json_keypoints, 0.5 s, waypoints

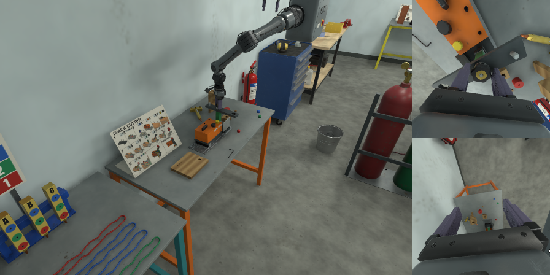R 340 -218 728, 0 0 -100, -100 0 0, 94. L 363 504 217, 0 0 -100, 73 -68 0, 49. Base. Camera -467 1916 1079, 45 -68 -57, -84 -55 -1
{"right": {"points": [339.9, -218.2, 847.6, 397.2, -218.4, 727.8, 283.2, -218.2, 727.5]}, "left": {"points": [362.3, 503.8, 336.5, 388.1, 480.3, 216.6, 337.6, 527.5, 216.4]}, "base": [0.0, 0.0, 0.000]}

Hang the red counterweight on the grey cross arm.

{"right": {"points": [340.0, -218.3, 847.7, 397.3, -218.5, 727.8, 283.3, -218.3, 727.5]}, "left": {"points": [362.7, 502.2, 335.6, 396.2, 513.5, 215.8, 330.2, 492.5, 215.4]}, "base": [0.2, -0.1, 0.000]}
